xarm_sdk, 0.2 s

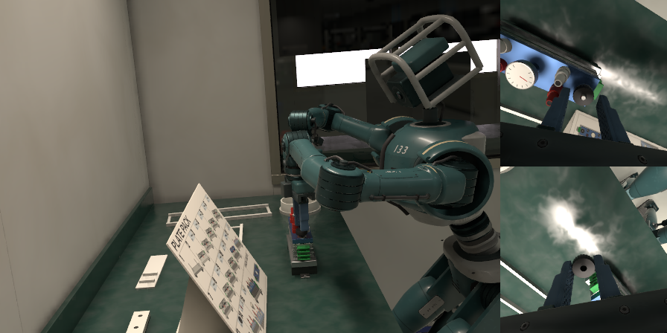R 352 -187 932, 0 0 -100, -89 46 0, 29. L 383 80 913, 0 0 -100, -23 97 0, 38. Base. Camera 461 1409 1365, 3 -98 -21, -100 -1 -8
right.set_servo_cartesian([351.6, -187.4, 932.0, -179.9, 0.0, -117.5])
right.set_gripper_position(222)
left.set_servo_cartesian([383.5, 79.9, 913.4, 179.8, 0.1, -166.8])
left.set_gripper_position(291)
base.move(0.0, 0.0, 0.0)

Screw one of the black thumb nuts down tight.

right.set_servo_cartesian([351.7, -187.4, 932.4, -179.9, 0.0, -117.5])
right.set_gripper_position(0)
left.set_servo_cartesian([383.8, 78.9, 914.4, 179.8, 0.1, -139.3])
base.move(-0.2, -0.1, 0.0)
